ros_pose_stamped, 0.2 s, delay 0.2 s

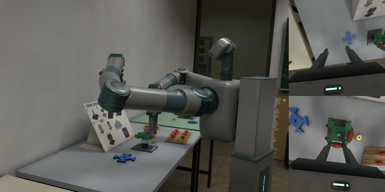R 445 101 100, 0 0 -100, 35 -94 0, 52. L 400 445 263, 0 0 -100, 34 -94 0, 75. Base. Camera -627 1360 540, 67 -73 -13, -73 -68 4
right_pose: {position: {x: 0.4447, y: 0.1008, z: 0.1002}, orientation: {x: -0.984, y: -0.177, z: 0.002, w: 0.001}}
right_gripper: {position: 0.0520}
left_pose: {position: {x: 0.4002, y: 0.4445, z: 0.2631}, orientation: {x: 0.985, y: 0.175, z: 0.000, w: 0.001}}
left_gripper: {position: 0.0746}
base: {forward: 0.0000, left: 0.0000, turn_left: 0.000}

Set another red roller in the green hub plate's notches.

right_pose: {position: {x: 0.4486, y: 0.0840, z: 0.1292}, orientation: {x: -0.984, y: -0.179, z: 0.002, w: 0.001}}
left_pose: {position: {x: 0.4003, y: 0.4444, z: 0.2631}, orientation: {x: 0.985, y: 0.175, z: 0.000, w: 0.001}}
base: {forward: -0.0002, left: 0.0001, turn_left: 0.000}
